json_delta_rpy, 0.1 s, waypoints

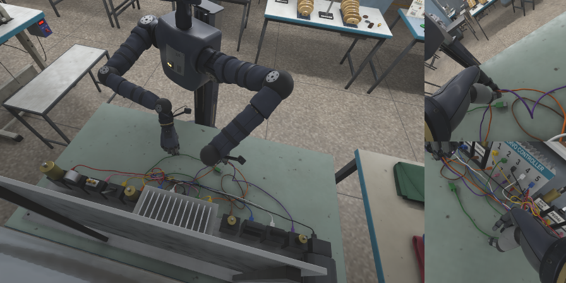R 372 253 39, -13 12 -98, 71 71 0, 8, tips 15 30 124, 15 63 125, 6 43 75, -10 40 66, -21 39 59. L 287 470 89, -8 16 -98, 91 42 0, 0, tips 16 -40 126, 18 -51 126, 7 -44 65, -10 -42 58, -21 -41 52. Base. Camera 684 677 862, -46 -34 -82, -65 76 5

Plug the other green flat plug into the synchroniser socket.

{"right": {"position": {"x": -1.5, "y": 0.5, "z": -4.8}, "rotation": {"roll": 0.0, "pitch": -0.1, "yaw": 0.0}, "thumb": {"thumb_x": 0.0, "thumb_y": -0.2, "thumb_z": 0.0}, "index": {"index_x": -0.1, "index_y": 0.8, "index_z": 0.2}, "middle": {"middle_x": -0.1, "middle_y": 0.3, "middle_z": -0.2}, "ring": {"ring_x": 0.0, "ring_y": -0.4, "ring_z": -0.2}, "little": {"little_x": 0.5, "little_y": -0.7, "little_z": -0.1}}, "left": {"position": {"x": 0.0, "y": -0.9, "z": -0.3}, "thumb": {"thumb_x": 0.4, "thumb_y": -10.7, "thumb_z": -3.2}, "index": {"index_x": 1.1, "index_y": 9.1, "index_z": -3.1}, "middle": {"middle_x": 0.0, "middle_y": 0.0, "middle_z": 1.3}, "ring": {"ring_x": -0.1, "ring_y": -0.2, "ring_z": -0.1}, "little": {"little_x": 0.6, "little_y": 1.1, "little_z": 1.3}}}
